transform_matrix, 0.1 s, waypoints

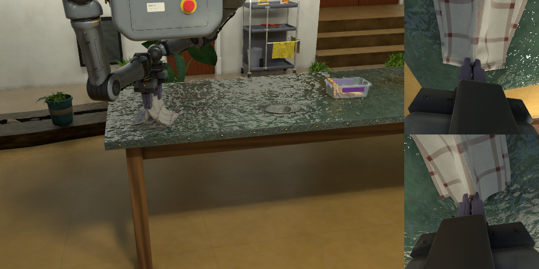R 564 -25 89, -3 1 -100, 45 89 0, 7. L 445 34 90, 12 -6 -99, -45 -89 0, 7. Base. Camera -1303 193 679, 90 -21 -39, -23 -97 -3
right matrix: -0.894 0.447 -0.028 0.564 0.447 0.894 0.014 -0.025 0.031 0.000 -1.000 0.089; gripper: 0.007
left matrix: 0.886 -0.449 0.117 0.445 -0.446 -0.893 -0.058 0.034 0.131 -0.001 -0.991 0.090; gripper: 0.007
base: 0.000 0.000 0.000

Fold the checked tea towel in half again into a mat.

right matrix: -0.899 0.436 -0.028 0.554 0.436 0.900 0.015 -0.023 0.031 0.001 -1.000 0.069; gripper: 0.006
left matrix: 0.889 -0.443 0.116 0.432 -0.439 -0.897 -0.057 0.027 0.129 -0.001 -0.992 0.070
base: 0.000 0.001 0.000
